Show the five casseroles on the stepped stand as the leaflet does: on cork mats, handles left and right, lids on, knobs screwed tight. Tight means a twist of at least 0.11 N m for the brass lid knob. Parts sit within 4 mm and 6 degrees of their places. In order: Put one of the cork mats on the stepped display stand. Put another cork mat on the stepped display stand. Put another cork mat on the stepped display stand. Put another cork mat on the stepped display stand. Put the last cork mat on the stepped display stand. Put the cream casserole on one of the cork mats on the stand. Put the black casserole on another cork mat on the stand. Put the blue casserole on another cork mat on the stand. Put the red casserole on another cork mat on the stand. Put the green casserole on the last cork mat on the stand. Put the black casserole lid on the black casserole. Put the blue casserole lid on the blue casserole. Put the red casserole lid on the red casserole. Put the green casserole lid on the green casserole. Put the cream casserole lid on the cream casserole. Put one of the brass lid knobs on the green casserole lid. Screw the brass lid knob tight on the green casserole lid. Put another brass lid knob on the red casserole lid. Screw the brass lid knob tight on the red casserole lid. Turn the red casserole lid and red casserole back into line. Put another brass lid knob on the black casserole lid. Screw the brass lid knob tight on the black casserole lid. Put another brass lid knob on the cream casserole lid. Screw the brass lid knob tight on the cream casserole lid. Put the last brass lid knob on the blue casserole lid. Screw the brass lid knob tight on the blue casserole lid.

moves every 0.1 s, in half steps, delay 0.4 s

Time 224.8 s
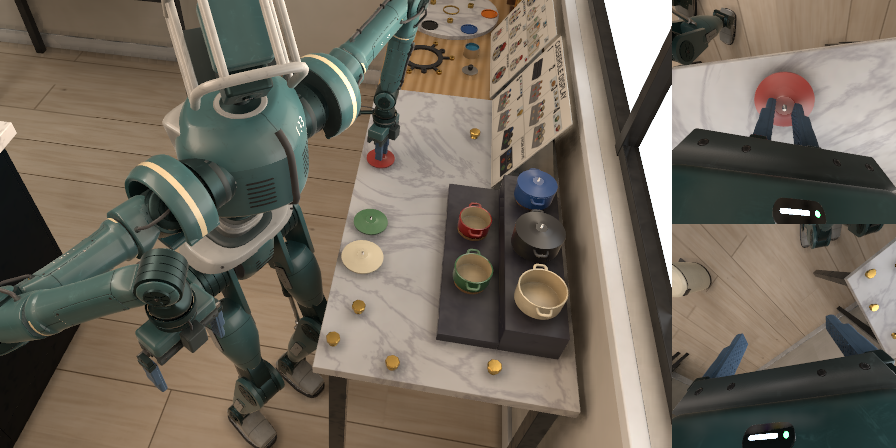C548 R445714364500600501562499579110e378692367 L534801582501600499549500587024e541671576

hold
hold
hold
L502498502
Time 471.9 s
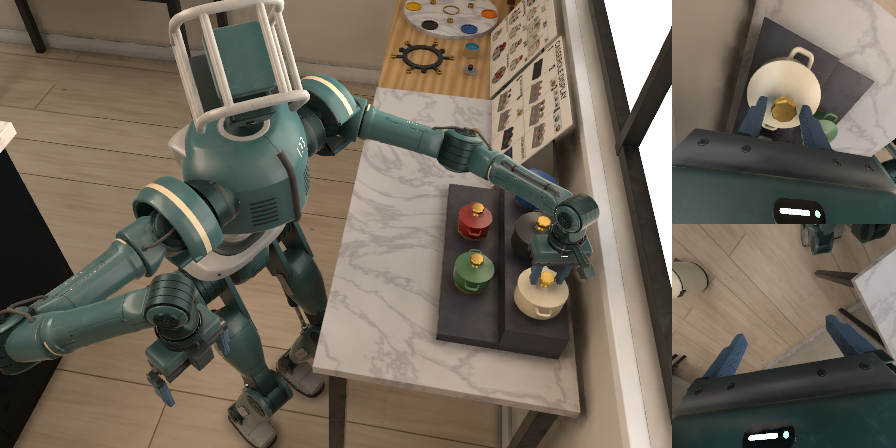C548 R445727364500600501562499579110e378706367 L617763442500600501401500487046e569720499

hold
hold
L500500500500500500460
L500500500500500500460
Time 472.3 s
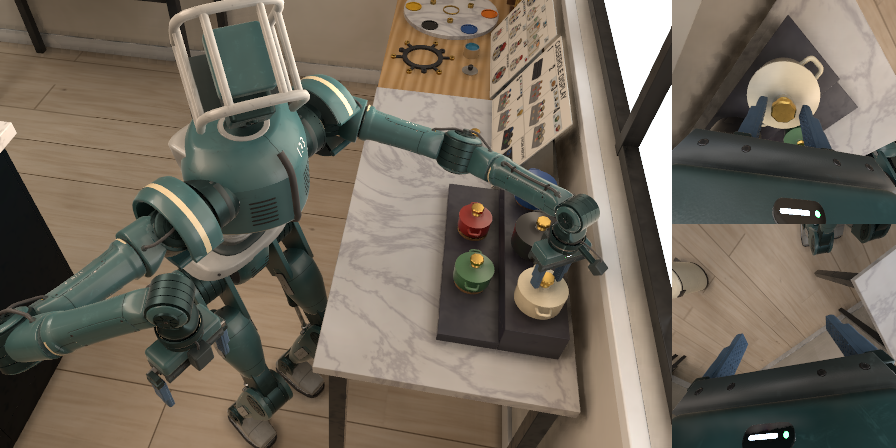C548 R445727364500600501562499579110e378706367 L616763441500600501407500464046e569721498

L500500500500500500460
hold
hold
hold
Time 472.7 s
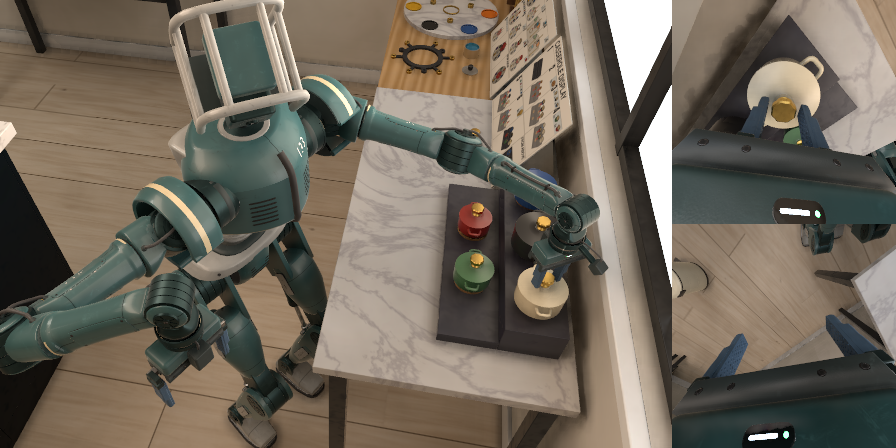C548 R445727364500600501562499579110e378706367 L616763442500600501407500464037e569721498

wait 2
L500502500500512500500
L500504500500530500500
L500506500500562500500
L500506500500592500500
L500506498500606500500
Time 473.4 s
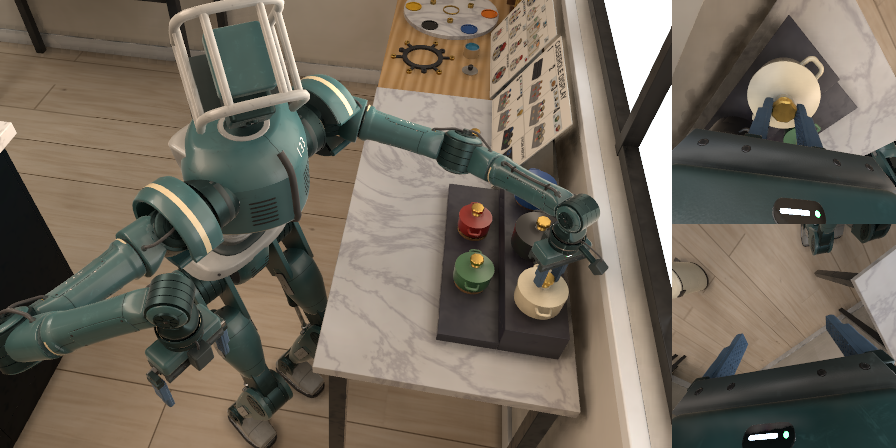C548 R445727364500600501562499579110e378706367 L616763442500600501407500464031e569721498

L500506498500610500500e501494504
L500506498500608500500e501492506
L500506498500608500500e501496506
Re502502498 L500506498498610500500e501498504
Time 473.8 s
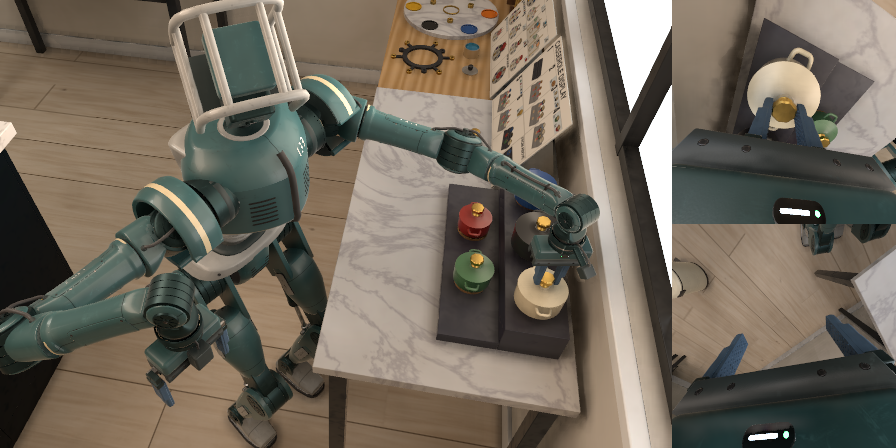C548 R445727364500600501562499579110e378706367 L617763441500600501400500507031e569720498

L500506498500610502500e499500504
Re498496502 L498506500500610500500e501498504
L498506500500610500500e501498506
Re498494502 L500506500500610502500
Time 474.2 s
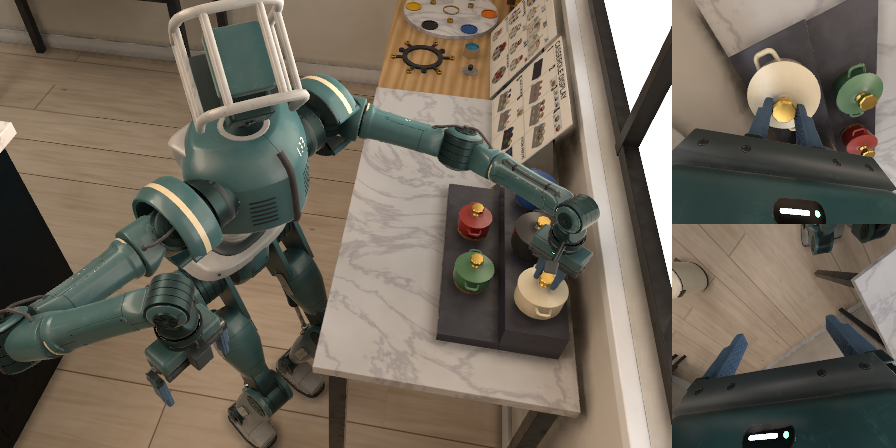C548 R445727365500600501562499579110e378706367 L617763441501600501437500577031e569719498

L500506498500610502500
L500506498500610500500
L500506500500610500500
L500506500500608502500
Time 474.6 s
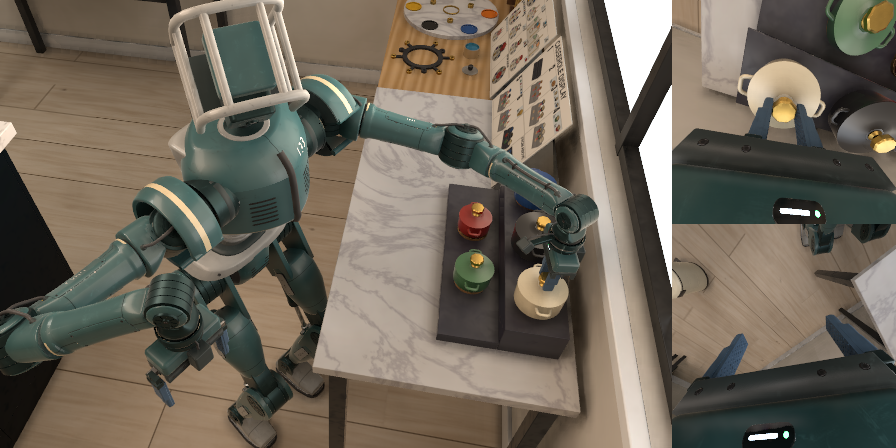C548 R445727364500600501562499579110e378706367 L616763440501600500513500599031e570718499

L500506500500610502500
L500506500500610500500e504492503
Re500502500 L500504500500608500500
L502506500500608500500
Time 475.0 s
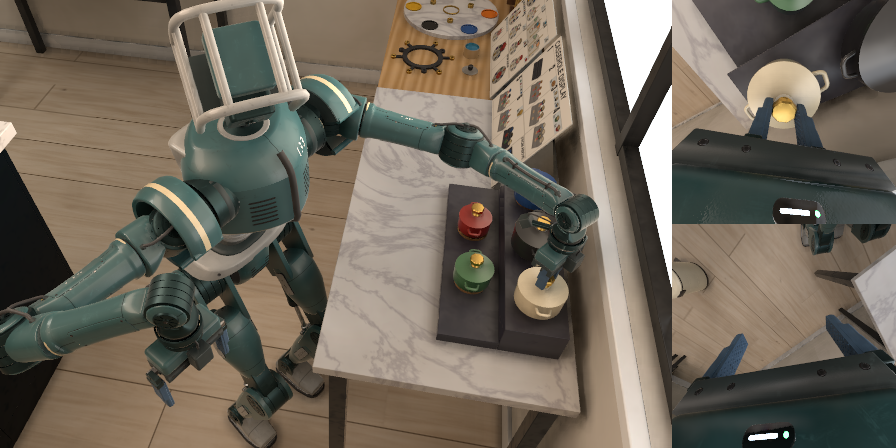C548 R445727365500600501562499579110e378706367 L615763440501600499582500558031e570717499

L502506500500610500500
L500506500500608500500
L500506500500608500500
L500506500500608500500
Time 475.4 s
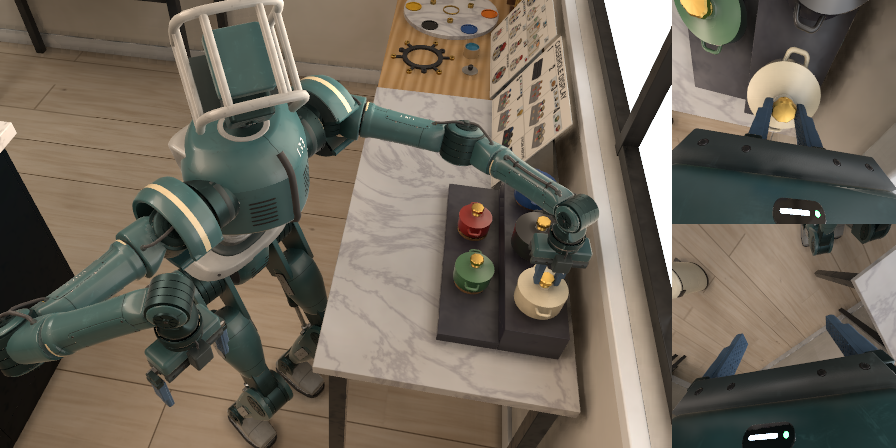C548 R445727364500600501562499579110e378707366 L615763441500600499598500480031e570716500

L500506500500610500500
L500506500500610500500
L502506500500602500500e502494502
Re500500500 L502506502500570500500
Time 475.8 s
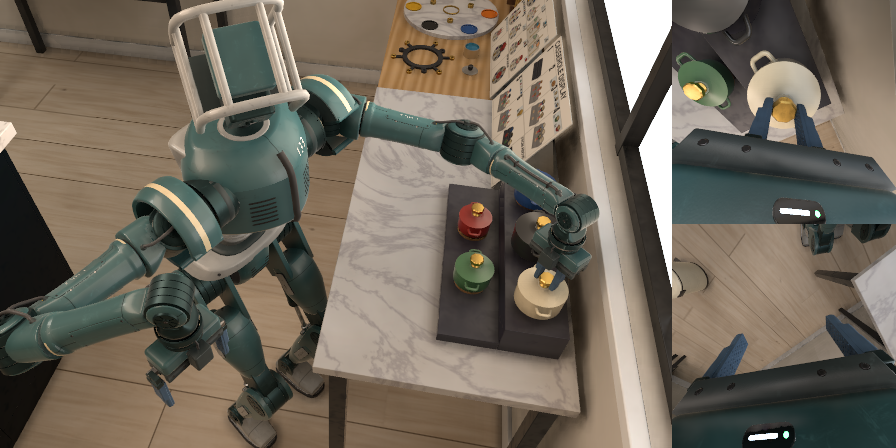C548 R445727364500600501562499579110e378706367 L615763441499600500552500415031e570716500

L502506502500534500500
L502506502500514500500
hold
hold
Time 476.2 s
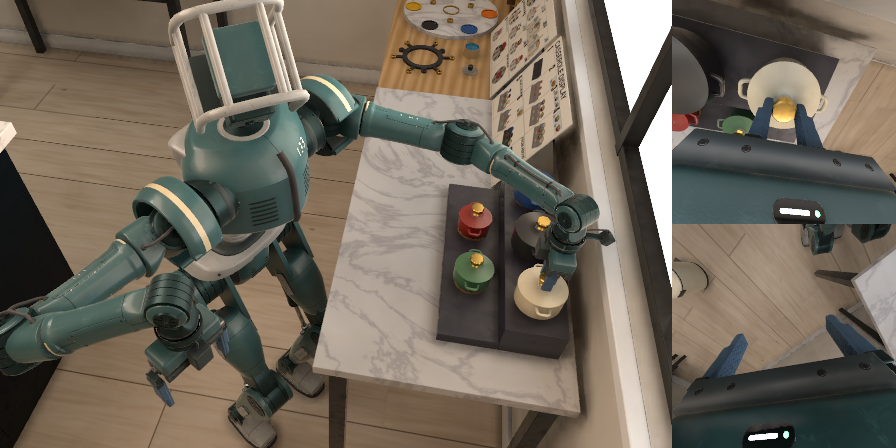C548 R445727365500600501562500579110e378707366 L616763442499600500475500403031e570715500

L500502502502500500515
L499500504
L502500502500496498500
L502498500498484498500
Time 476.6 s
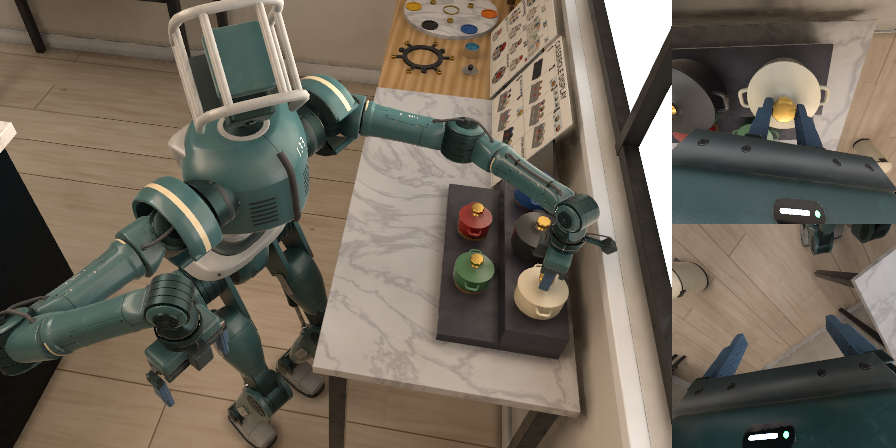C548 R445727364500600501562499579110e378706367 L616763442499600500459500409031e570714500

L500498498500450500500
L500500498500418500500
L500500498500402500500
L500500500500400500500
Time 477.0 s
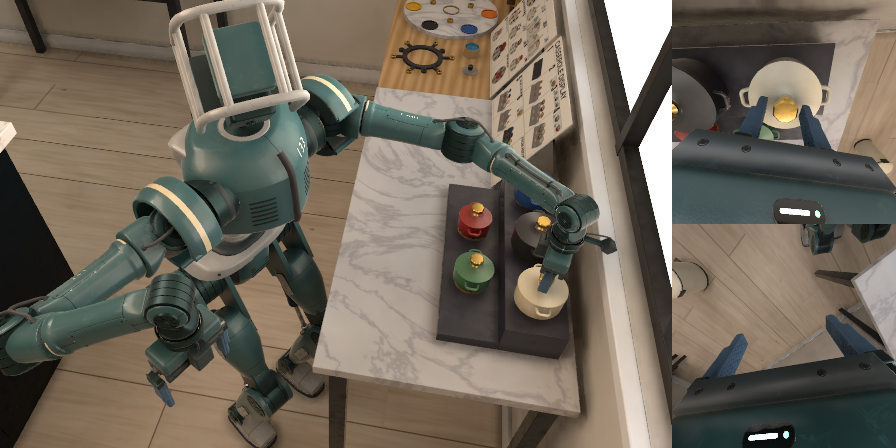C548 R445727364500600501562499579110e378706367 L616763442500600501460501408046e570714501

L500500500500398500500
L498500500500398500500
L500500500500398500500e500498500
L500500500500398500500
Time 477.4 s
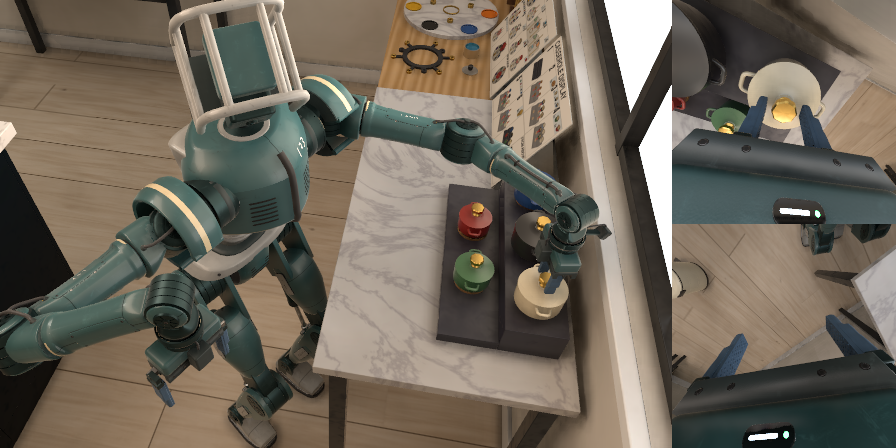C548 R445727364500600501562499579110e378706367 L615763442500600500512500401046e570715500

L500498500500398500500
L498502500500398500500
L500502500500400500500
L500500500500398500500
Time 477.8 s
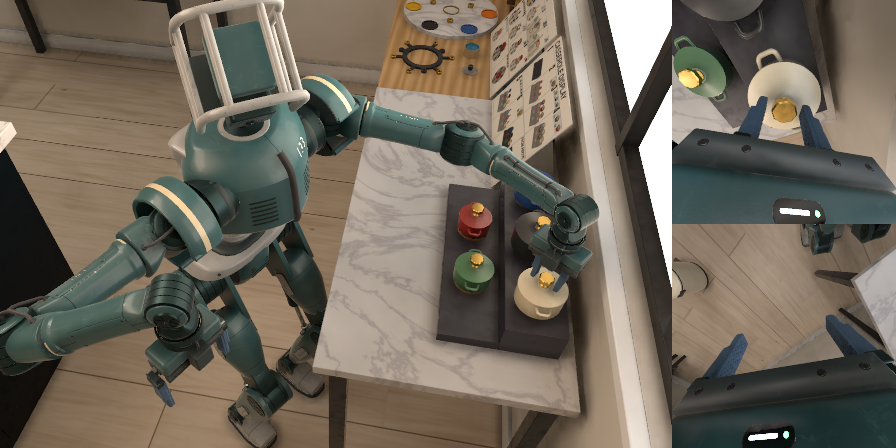C548 R445727364500600501562499579110e378706367 L615763441499600500578500437046e570716500

L500500500500398500500e500498500
L500500500500398500500
L502500500500398500500
L500500498500398500500
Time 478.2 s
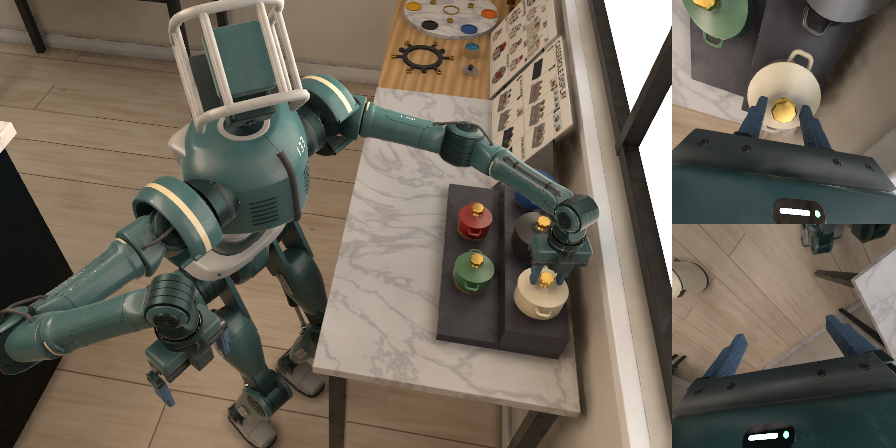C548 R445727364500600501562499579110e378706367 L615763440500600500600500509046e570717500

L500500500500398500500
L500500500498398500500
L500500500498398500500e502500502
Re500500500 L502500502500398500500e500498500
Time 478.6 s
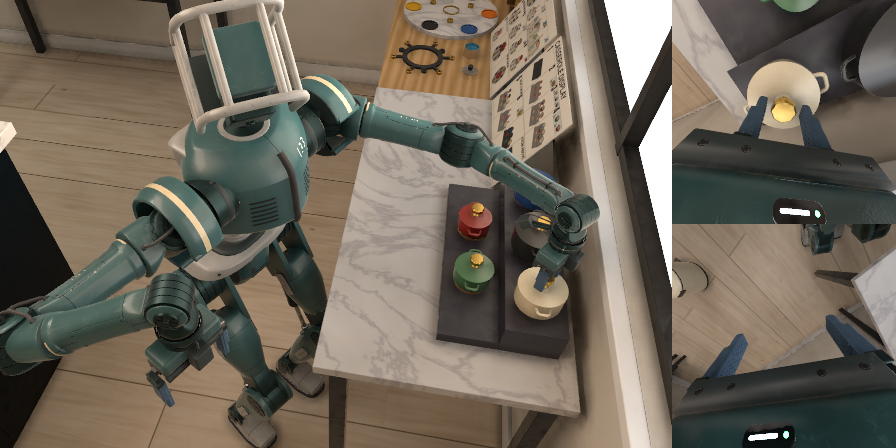C548 R445727364500600501562499579110e378706367 L616763440500600500565500576046e570717499

L502500500500398500500e500502498
Re502504498 L500502498500400500500e499504496
L500500498500398500500
L500500500500398500500
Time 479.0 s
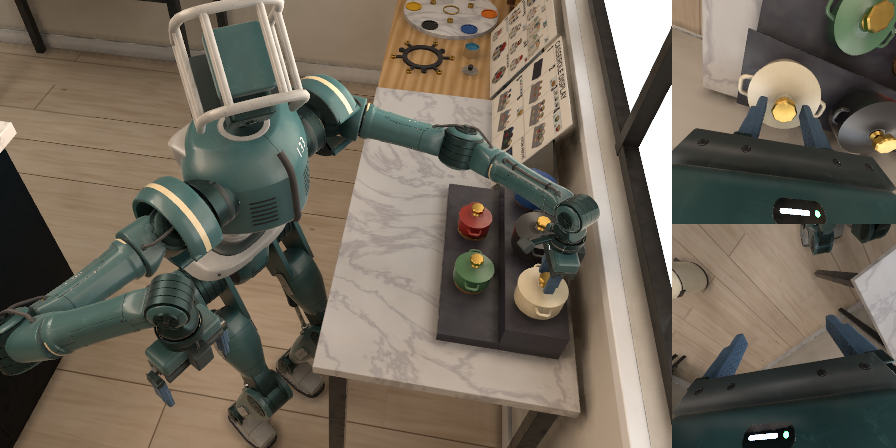C548 R445727364500600501562499579110e378705367 L616763440501600499494501600046e569718499

L500500500500400500500
L500500500500398500500
L500500500500398500500
L500500500500406500500e500500500
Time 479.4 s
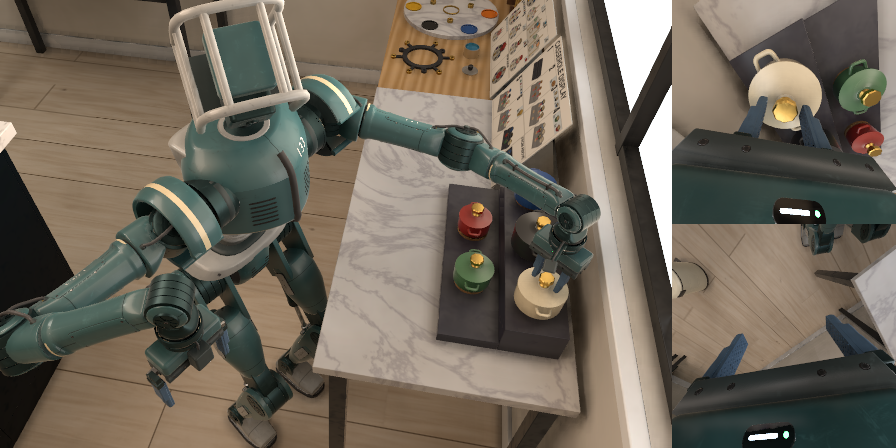C548 R445727364500600501562499579110e378706367 L617763440501600500426501567046e569719498

L498500500500434500500
L500500500500466500500
L500500500500488500500
L500500500500496500500
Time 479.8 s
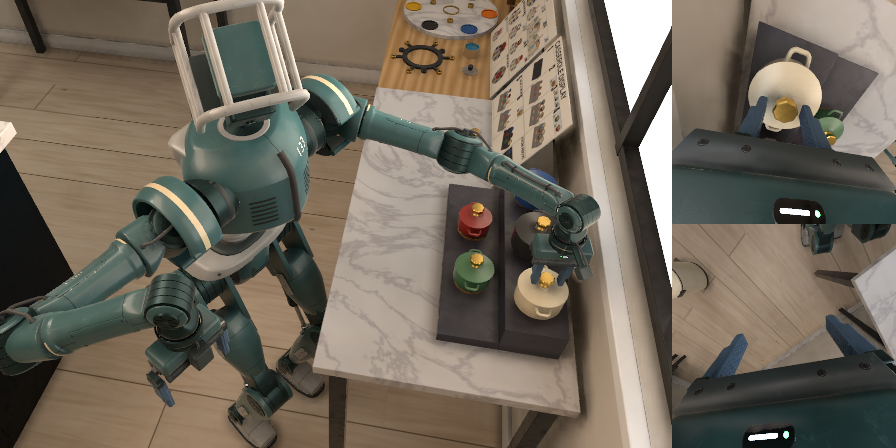C548 R445727364500600501562499579110e378706367 L617763441500600501400500497046e569720498

hold
hold
L500500500500502500460
L500500500500500500460
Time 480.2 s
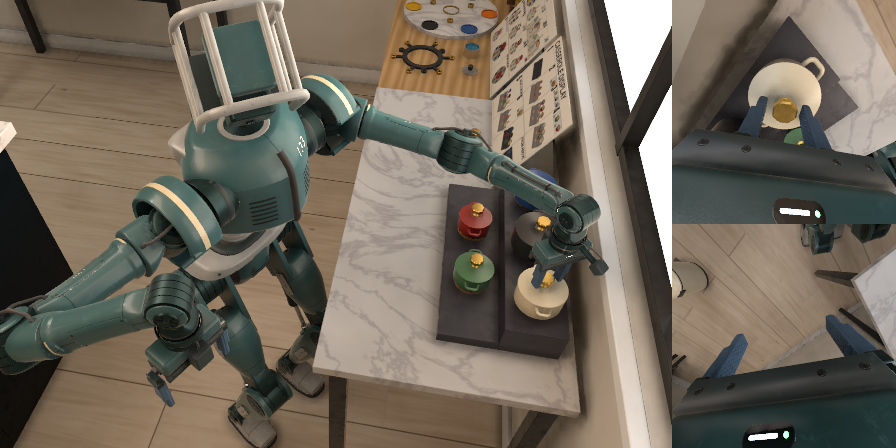C548 R445727364500600501562499579110e378706367 L617763441500600501407500465046e569720498

L500500500500500500460
hold
hold
hold
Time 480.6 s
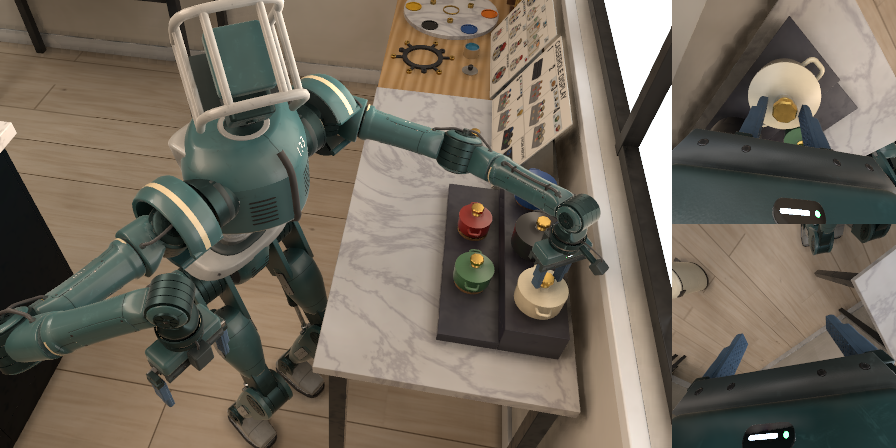C548 R445727364500600501562499579110e378706367 L617763441500600501407500464040e569720498

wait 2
L500504500500512500500
L500506500500528500500
L500506502500560500500
L500506502500592500500
L500506502500604500500
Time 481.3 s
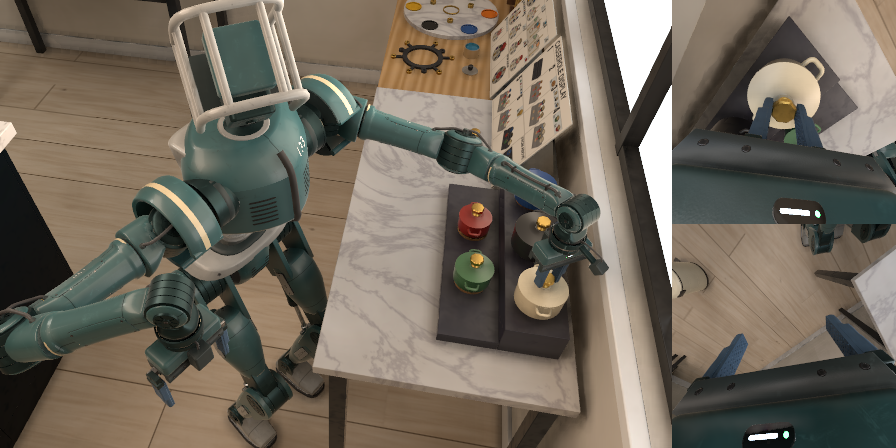C548 R445727364500600501562499579110e378706367 L617763441500600501407500464031e569720498

L500506502500608500500
L502506502502608500500e502492502
L502506500502610500500e502490502
Re500500500 L502506500500606500500e501496504
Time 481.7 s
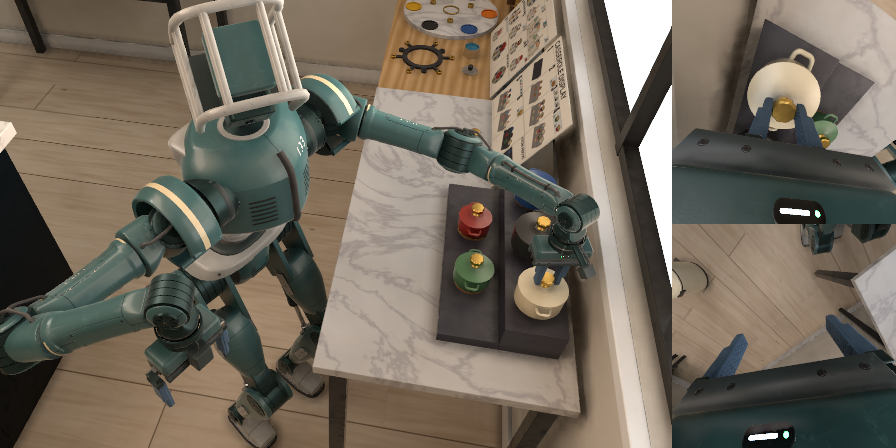C548 R445727364500600501562499579110e378706367 L617763441501600500400501507031e569720498

L500506500500608500500e501498504
Re498494502 L500506500500610500500e501496504
L502506500500608500500
L502506500500608500500
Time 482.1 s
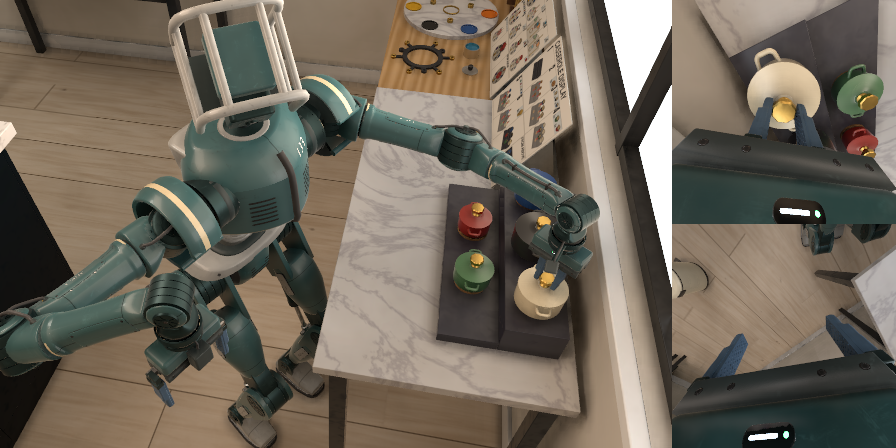C548 R445727364500600501562499579110e378707366 L617763440501600500436500577031e569719499

L500506500500608500500
L500506500500608500500
L500506500500608500500
L500506500500610500500
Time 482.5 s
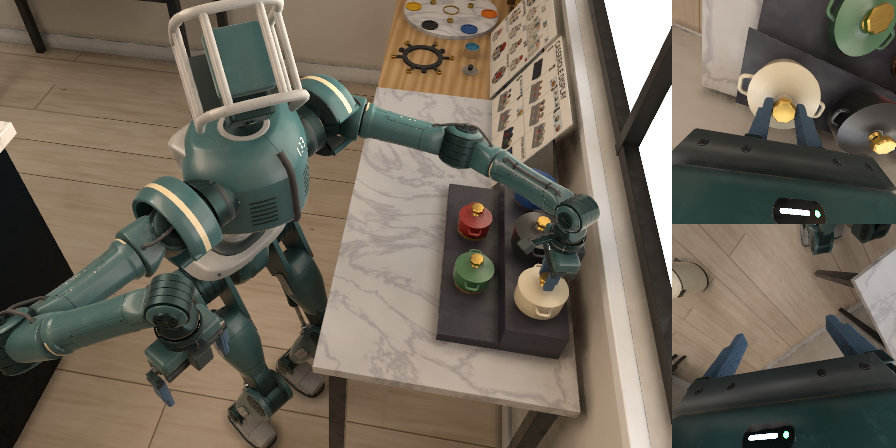C548 R445727364500600501562499579110e378706367 L616763440500600499512501599031e570718499

L500506500500604500500e502494502
Re500500500 L500506498500578500500
L500508498500552500500
L500510498500532500500
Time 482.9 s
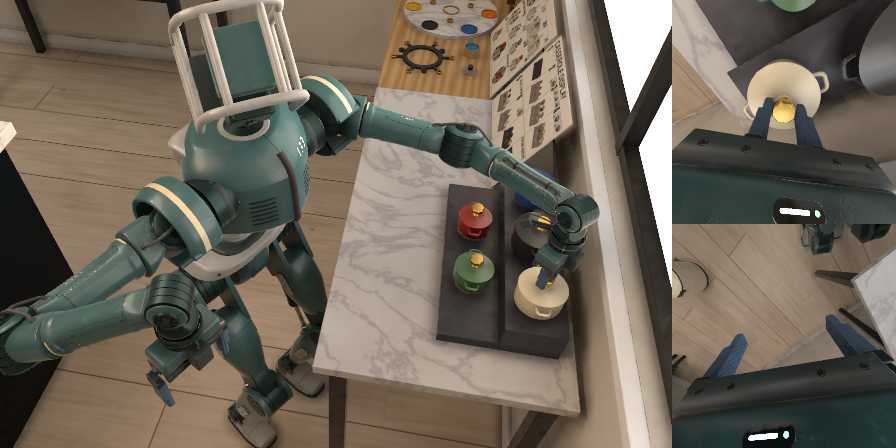C548 R445727364500600501562499579110e378706367 L616763440500600499580500560031e570717499

L498510498500522500500
L500512498500514500500
L500514498500508500500
hold
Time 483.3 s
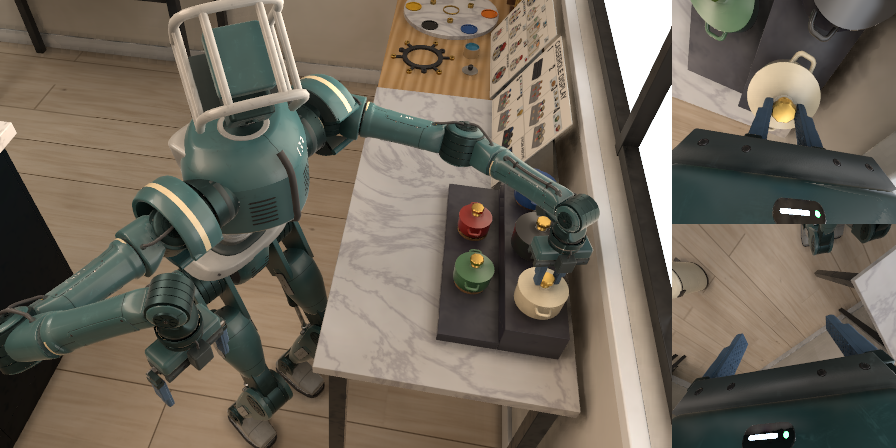C548 R445727365500600501562499579110e378706367 L615763441500600499600500505031e570716499

L500514500
hold
hold
L500514498500510500500
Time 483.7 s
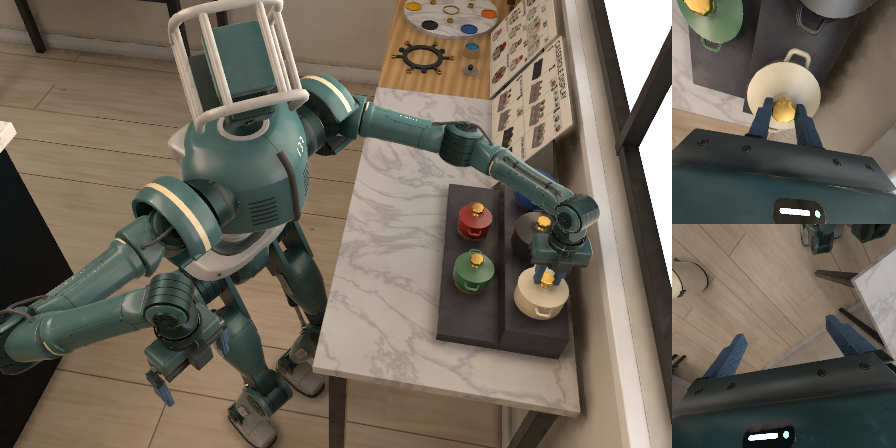C548 R445727365500600501562499579110e378706367 L615763441500600500600500494031e570716499

L500514498500518500500
L500514498500518500500
L500514500500514500500
L500514498500508500500
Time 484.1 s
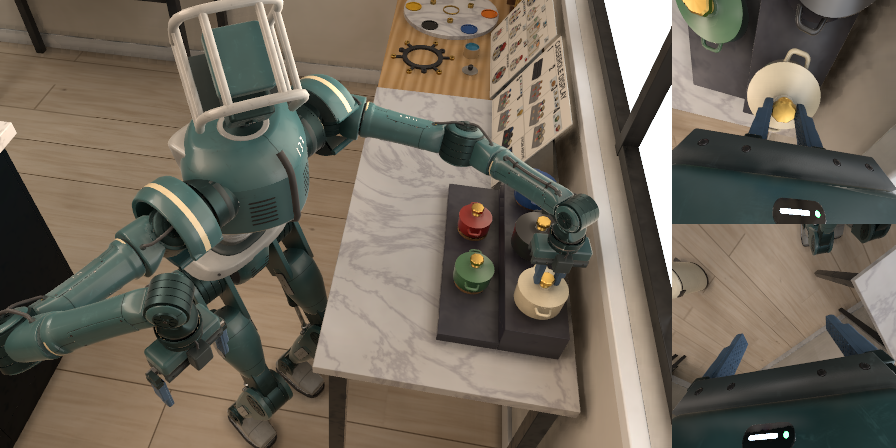C548 R445727365500600501562499579110e378706367 L615763441500600499600500493031e570717500

L500514498500504500500
hold
L498514498500502500500
hold
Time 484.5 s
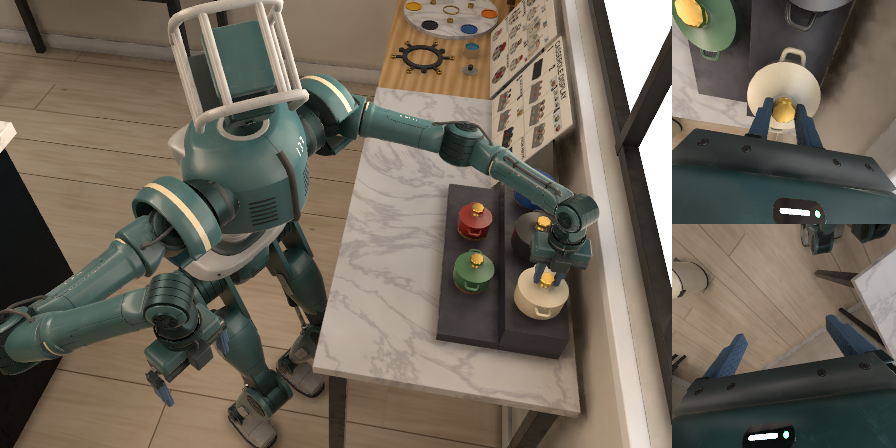C548 R445727365500600501562499579110e378706367 L615763441500600499598500481031e570717500

hold
L500510500500502502500
L500508500500506502500
L500506500500516500500
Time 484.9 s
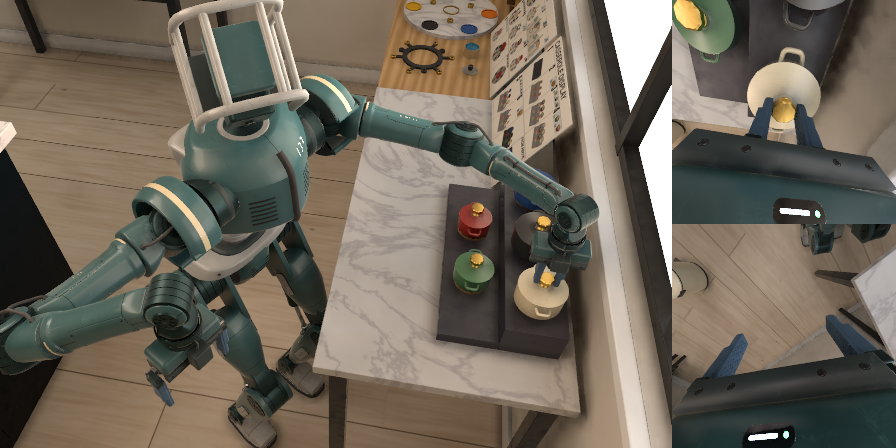C548 R445727365500600501562499579110e378706367 L615763441500600499598500479031e570717500

L500504500500530500500
L500504500500554500500
L500504500500578500500
L500504500500590500500e502492500
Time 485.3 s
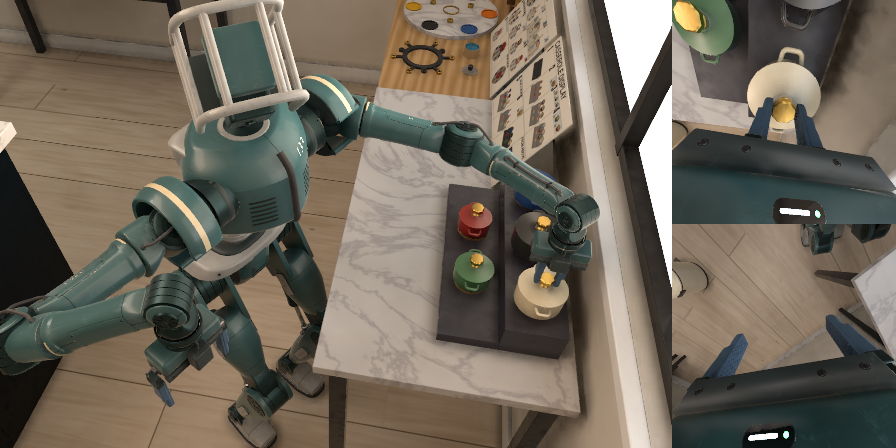C548 R445727364500600501562499579110e378706367 L615763441499600499597500477031e570716500

L500504500500592500500
L500504500500588500500
L500504500500584500500
L498504500500580500500
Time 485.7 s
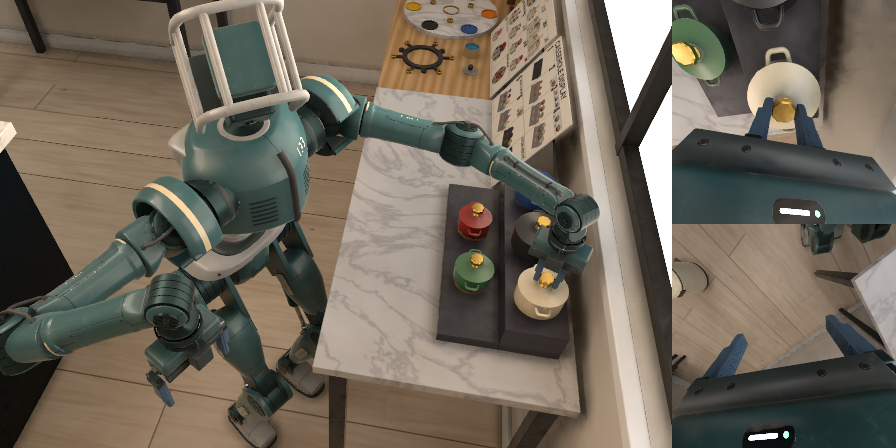C548 R445727364500600501562499579110e378706367 L615763441499600499582500442031e570716500

L498506498500576500500
L500504500500566500500
L500504500500558500500
L500504500500546500500
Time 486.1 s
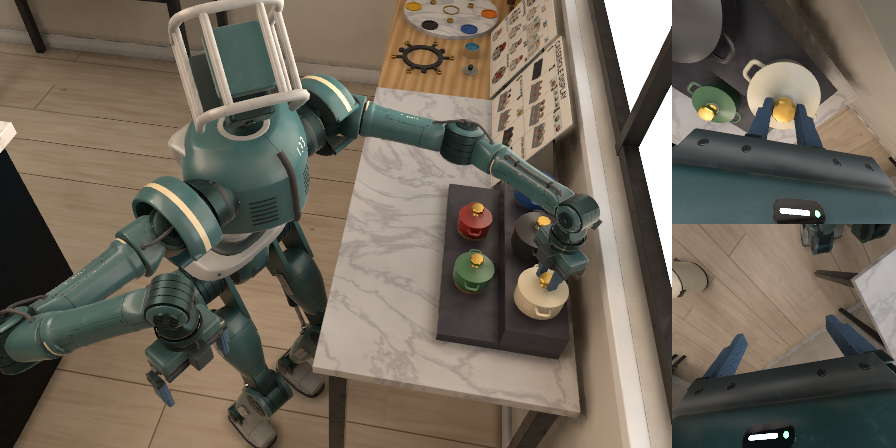C548 R445727364500600501562499579110e378706367 L615763442499600500529500404031e570715500

L500504500500534500500
L500504500500522500500
L500504502500512500500
L502504502500508500500
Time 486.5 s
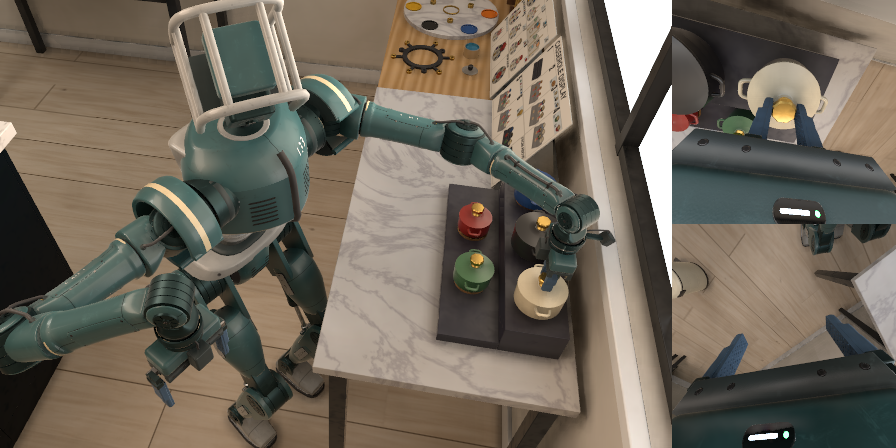C548 R445727364500600501562499579110e378706367 L616763442499600500478500402031e570715500

hold
hold
hold
hold
